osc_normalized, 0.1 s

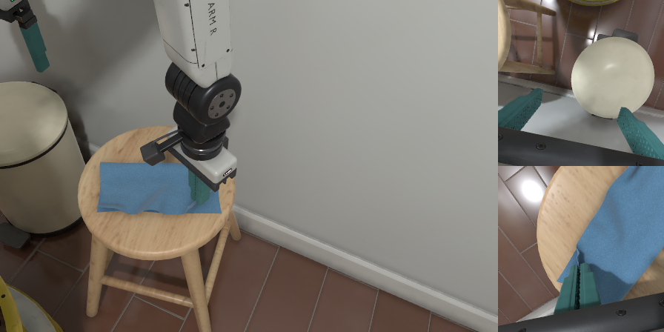R 524 -340 480, -1 0 -100, 34 94 0, 2. L 591 75 578, 0 0 -100, 0 100 0, 110. Camera 175 -505 1114, 57 14 -81, 38 -92 11

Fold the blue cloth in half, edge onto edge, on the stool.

[-0.001, -0.004, -0.008, 0.000, 0.000, 0.000, 0.38, 0.000, 0.000, 0.000, 0.000, 0.000, 0.000, -1.00]
